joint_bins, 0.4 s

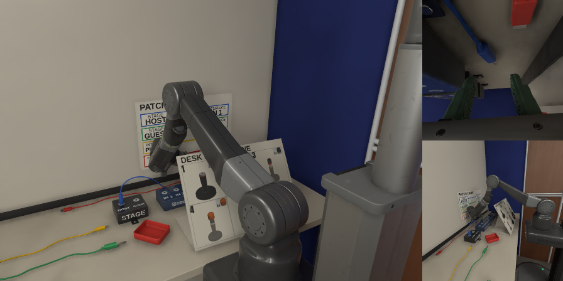R joints -7 70 66 -56 68 -48, 698 -126 54, -1 -78 -63, 100 -1 -1, 44. Torso joints 539. Base. Camera -358 388 631, 83 -45 -34, -48 -88 1

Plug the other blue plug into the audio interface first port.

129 138 123 127 124 132 101 128 128 128 128
